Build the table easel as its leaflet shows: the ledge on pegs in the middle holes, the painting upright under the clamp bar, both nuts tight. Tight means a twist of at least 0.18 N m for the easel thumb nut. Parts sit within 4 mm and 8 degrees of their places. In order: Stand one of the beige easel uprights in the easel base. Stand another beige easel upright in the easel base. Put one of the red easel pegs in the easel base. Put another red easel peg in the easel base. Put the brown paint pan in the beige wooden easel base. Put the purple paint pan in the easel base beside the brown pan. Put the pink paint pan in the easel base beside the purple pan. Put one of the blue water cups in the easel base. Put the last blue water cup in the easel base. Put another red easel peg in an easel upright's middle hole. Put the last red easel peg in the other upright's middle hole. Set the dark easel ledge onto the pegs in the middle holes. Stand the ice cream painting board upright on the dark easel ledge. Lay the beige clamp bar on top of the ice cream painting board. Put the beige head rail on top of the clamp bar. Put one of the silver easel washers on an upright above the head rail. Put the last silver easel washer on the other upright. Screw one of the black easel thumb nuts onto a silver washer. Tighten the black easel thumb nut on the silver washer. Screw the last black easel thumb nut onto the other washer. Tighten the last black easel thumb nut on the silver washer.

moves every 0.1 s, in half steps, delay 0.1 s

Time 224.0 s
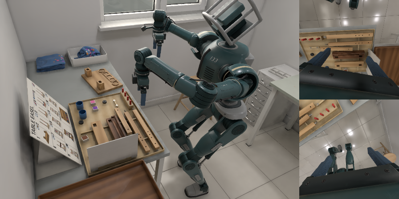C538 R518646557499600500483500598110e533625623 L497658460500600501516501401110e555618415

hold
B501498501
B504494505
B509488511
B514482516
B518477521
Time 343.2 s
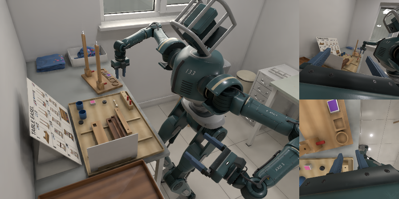C538 R462696561500600501580500561039e516631614 L548644376426487566567500574110e645636385

R526496418498510500500
R502498414498516500500
R482498414500520500500
R466502418500520500500
R456506424500518498500
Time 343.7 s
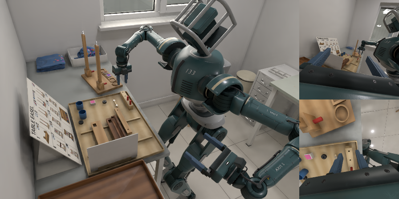C538 R464695539500600501586500550039e501635609 L548644376426487566567500574110e645635385

R440508438498512500500
R428510452
R420514462
R418514464500500500500
R418514464
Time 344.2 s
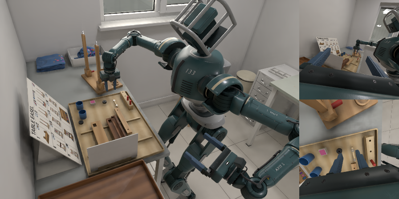C538 R445698524500600501590499544039e479641592 L548644376426487566567500574110e645635385

R420514466
R420514466
R422518468
R436528472
R456536480
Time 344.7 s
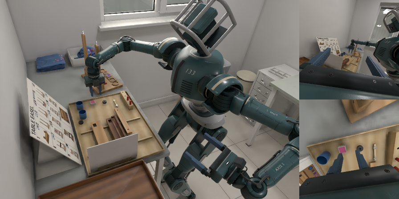C538 R425703515501600501590499544039e469645578 L548644376426487566567500574110e645635385

R476538492
R490532500
R498520502
R500506500
hold
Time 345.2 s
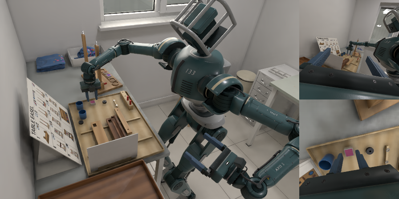C538 R422710514500600501590499544039e467647575 L548644376426487566567500574110e645635385

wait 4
R502504500
R502508500
R502514500
R500518498
R500520498
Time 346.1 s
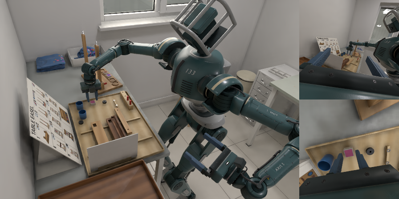C538 R422712514500600501590500544039e468648575 L548644376426487566567500574110e645635385

R500516500
R500510502
R500508502
hold
hold
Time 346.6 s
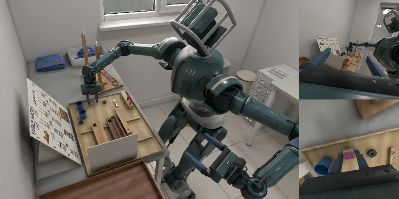C538 R422715514500600501590500544039e468649575 L548644376427487566567500574110e645635385

hold
R500500500500502500494
hold
R500500500500500500494
hold
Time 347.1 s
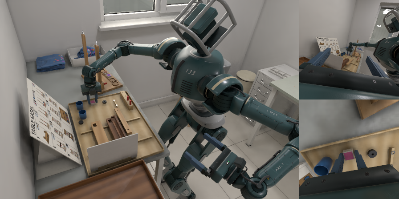C538 R422715514500600501590500543033e468649575 L548644376426487566567500574110e645635385

R500500500500500500494
hold
R500500500500500500494
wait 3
R500482500
R502462500
R510444504500498500500
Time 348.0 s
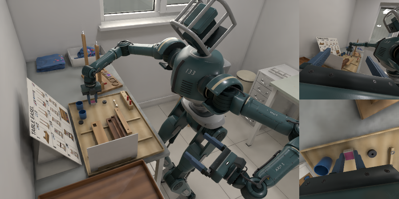C538 R422714514500600501590500543029e468649575 L548644376426487566567500574110e645636385

R524440510500496500500
R544454520500494500500
R562472528500490500500
R574486532500490498500
R576490532500490498500
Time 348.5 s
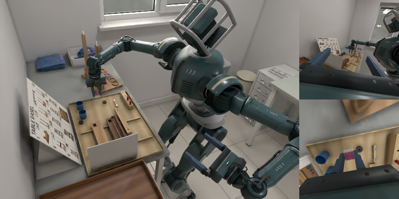C538 R431702518499600501588500548029e472644583 L548644376427487566567500574110e645635385

R576492532500490498500
R576492530500488498500
R576492530500488498500
R574492530500490500500
R568492538500492500500
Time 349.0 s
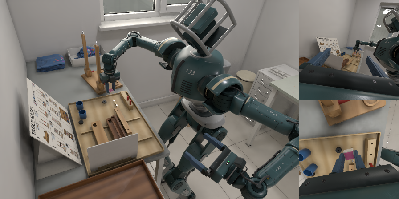C538 R453699527500600501582500557029e485640598 L548644376427487566567500574110e645635385

R558492546500492498500
R544494560
R530498572502498500500e576480544
R520500576
R514500576e578482534
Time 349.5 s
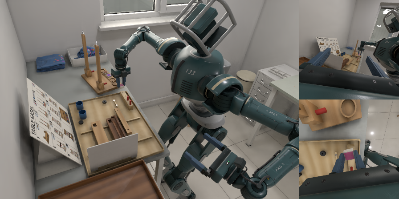C538 R464698540499600501580500561029e499636608 L548644376427487567567500574110e645636385

R498502576
R480508572
R464510570
R452508564
R446506562
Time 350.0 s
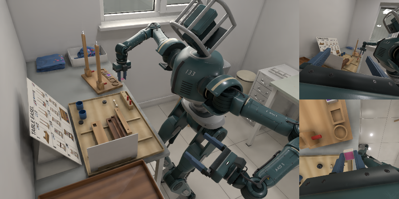C538 R461699561500600501579500561029e515631614 L548644376426487566567500574110e645637385

R446506558500500500500e494508500
R446512556
R446520554
R456528546
R468530534
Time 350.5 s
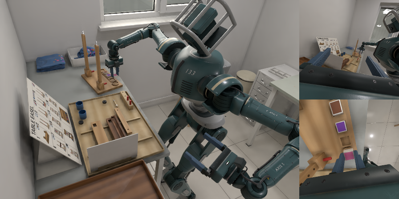C538 R447703576500600501579499561029e511633613 L548644376426487566567500574110e645636385

R482530518
R494528506
R500516500
R500506498
hold
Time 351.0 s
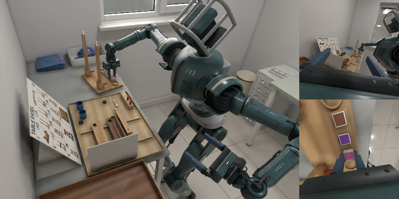C538 R443709579500600501579500561029e509633612 L548644376426487566567500574110e645636385

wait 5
R500502502
R500504502
R500506500
R500506498
hold
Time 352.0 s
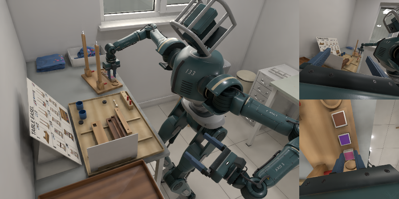C538 R443710579500600501579500561029e509633612 L548644376426487566567500574110e645636385

R500504500
R498504500
R498506500
R500504500
R500504500
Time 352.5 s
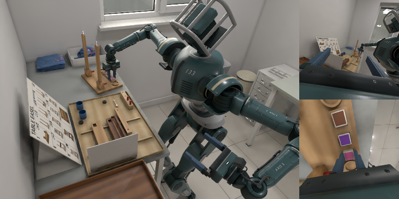C538 R443711579500600501579500561029e508633612 L548644376426487566567500574110e645636385

hold
hold
R500500500500500500514
R500500500500500500509
hold
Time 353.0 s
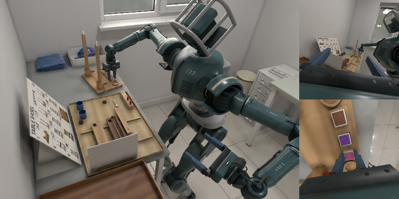C538 R443712579500600501579500561035e508633612 L548644376426487566567500574110e645636385

hold
hold
hold
R500480500
R502460498500500500505
R514444484
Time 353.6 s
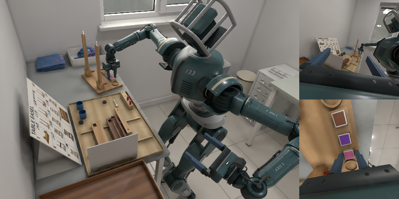C538 R443707579500600501580500561038e509633612 L548644376426487566567500574110e645636385

R530442468500500500503
R546456452
R554476442e518502506
R558488436
R558490434500500498504
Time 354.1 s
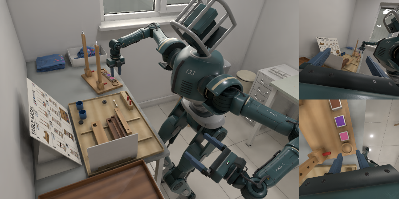C538 R453698568499600501580500561041e514632614 L548644376426487566567500574110e645636385

R560490432
R554490430500502500506
R538492426498506500500
R518492418498510500500
R498494414500514498500
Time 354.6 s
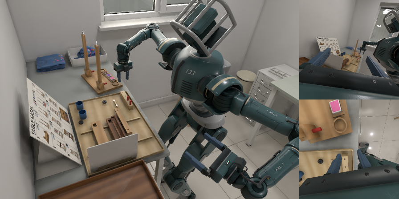C538 R466695547499600501582500557048e507633612 L548644376427487566567500574110e645636385

R484496414500518498504
R474498416498518500500
R468498420498516500500
R452498430500512500500
R438498442500508500500
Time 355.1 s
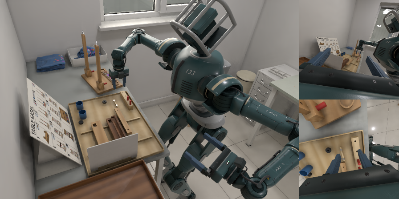C538 R459694526500600501589499545052e485640598 L548644376426487566567500574110e645636385

R426500452e444508446
R422502456
R420502458
R422502460
R422502460
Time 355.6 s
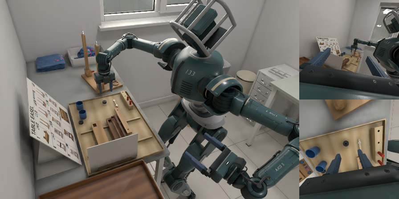C538 R441695515501600501590499544052e474642586 L548644376426487566567500574110e645636385

R424502460
R424500460
R422500460
R422506464
R426514470
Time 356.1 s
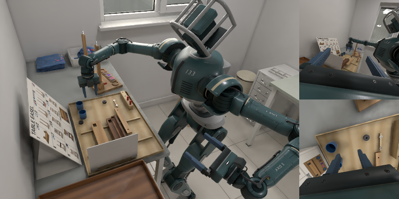C538 R419695504501600501590499544052e463644566 L548644376426487566567500574110e645636385

R434526484
R446534494
R462534502
R476528504
R488516504
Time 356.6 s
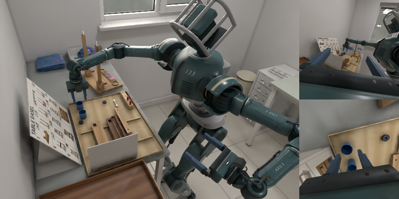C538 R407702502501600501590499544052e460646556 L548644376426487566567500574110e645636385

hold
hold
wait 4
R498508500
R496516500
R498526500
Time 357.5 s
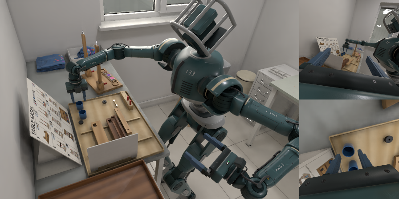C538 R406704502500600501590500544052e460647556 L548644376426487566567500574110e645636385

R500532500
R500530502
R500524500
R500518500
R500514500
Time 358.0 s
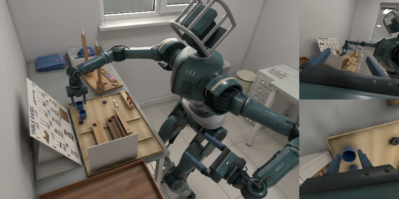C538 R406711502500600501590500544052e460650555 L548644376427487566567500574110e645636385

hold
hold
hold
R500500500500500500496
hold
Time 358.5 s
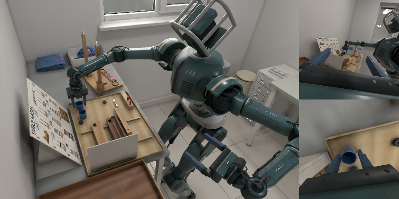C538 R406713502500600501590500544052e461650555 L548644376426487566567500574110e645636385

R500500500500500500496
hold
R500500500500500500496
hold
R500500500500500500496
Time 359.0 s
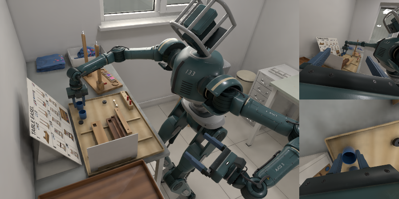C538 R406713502500600501590500544040e461650555 L548644376426487566567500574110e645636385

hold
R500500500500500500496
R500500500500500500505
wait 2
R500478500
R502456500
R512434504500498500500
R528432512
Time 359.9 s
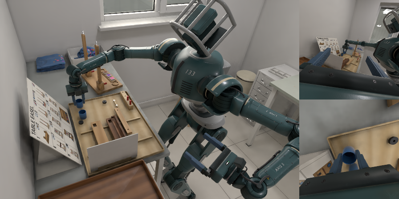C538 R407705502500600501590500544039e460647557 L548644376426487566567500574110e645636385

R550448524500494500500
R570472532500492500500
R582488536500492498500e528488574
R584494538500492498500
R584496538500492498500
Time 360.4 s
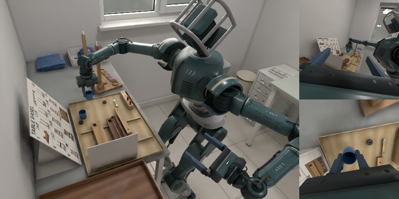C538 R424696510499600501587501550039e466643574 L548644376427487566567500574110e645636385

R584496536500492498500
R582494534500492498500
R582494534500492498500
R584494536500492498500
R584494536500492498500
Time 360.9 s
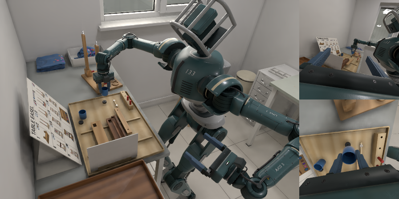C538 R446695520499600501583500556039e477642590 L548644376427487566567500574110e645636385

R582494538500492498500
R578494544502492498500
R562496560500494498500
R544498574500496500500
R528500582
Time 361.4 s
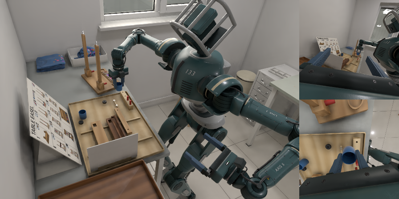C538 R463693534499600501579500561039e493638604 L548644376427487566567500574110e645636385

R518502584
R510502586
R500500588
R480500584e558490518
R462502576
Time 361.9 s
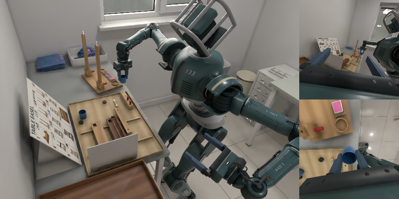C538 R464694556499600501579500561039e514632614 L548644376426487566567500574110e645636385

R448502572
R442504572
R440502570
R442504568
R444504566
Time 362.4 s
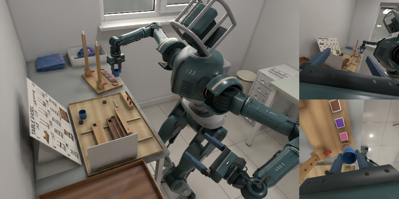C538 R449694575500600500579500561039e515632614 L548644376426487566567500574110e645636385

R444506566
R442504568e472512492
R440504570
R440504568
R442506566
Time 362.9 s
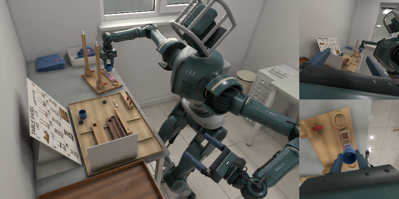C538 R436696591500600500579500561039e510633612 L548644376426487566567500574110e645636385

R442514564
R444524564
R452532552
R464536538
R480536520
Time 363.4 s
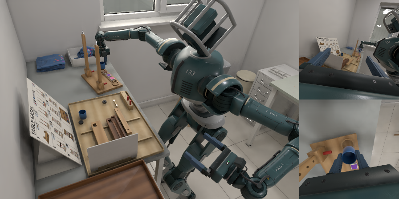C538 R421702607500600500579500561039e496637606 L548644376426487566567500574110e645636385

R492532506
R498518500
hold
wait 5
R500502500
R502502498
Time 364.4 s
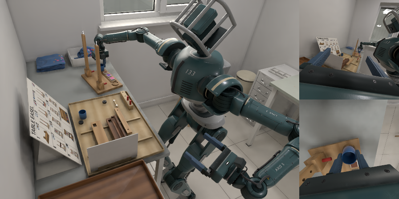C538 R420706608499600501579500561039e495638605 L548644376426487566567500574110e645636385

R502504496
R502504498
R500506498
R500506500
R500506500
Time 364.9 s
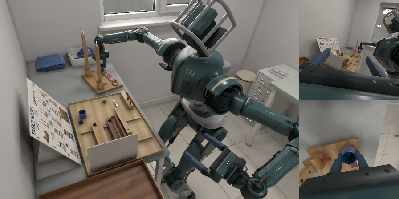C538 R420707607499600501579500561039e495638606 L548644376426487566567500574110e645636385

R500506500
R500504500
R500504500
R500504500
R500506500
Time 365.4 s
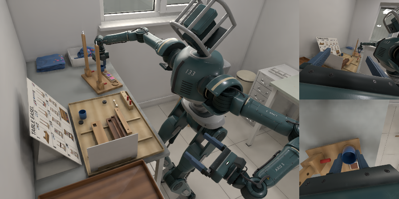C538 R420709607499600501579500561039e495638605 L548644376426487566567500574110e645636385

hold
hold
R500504500500500500515
R500504500500500500511
hold
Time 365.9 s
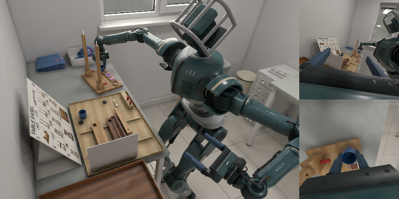C538 R420709607499600501579500561044e495638605 L548644376426487566567500574110e645636385

hold
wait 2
R498478500
R500456498
R508436488
R520434476
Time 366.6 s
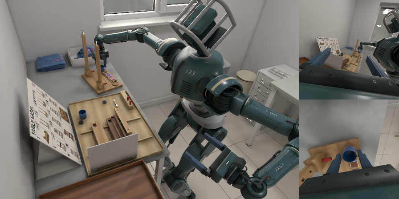C538 R420705607499600501579500561050e495638606 L548644376426487566567500574110e645636385

R536454458
R552480442
R560492432
R562494430e540494518
R562496428
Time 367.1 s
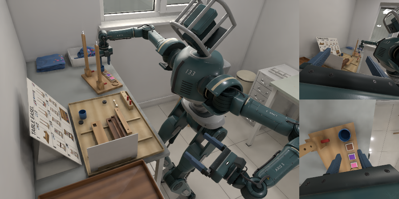C538 R430695595499600501579500561050e505634611 L548644376426487566567500574110e645636385

R560498428
R562498430
R562498430
R562498432
R560498430e514502504
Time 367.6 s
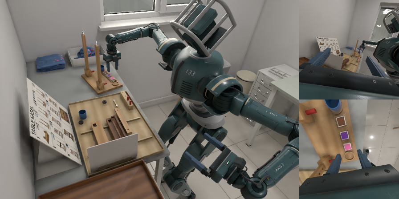C538 R447694577499600502579500561050e514632614 L548644376427487566567500574110e645636385

R558496430
R556496430
R554496428
R548498422498502498505
R526498416498508498500
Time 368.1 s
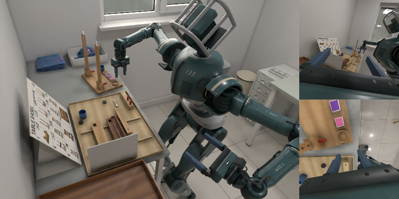C538 R463693557499600501579500561051e513632613 L548644376426487566567500574110e645637385

R506498412500512498497
R492500410500514498500
R489500408500514500500
R484502410500514500500e408518445
R482502414498514500500
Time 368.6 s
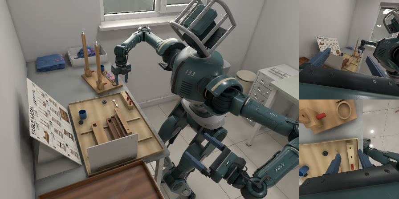C538 R464693534500600502586499552052e490638602 L548644376426487566567500574110e645636385

R470502416498514500500
R460504420500510500500
R444504428e436510430
R436504436
R430502442
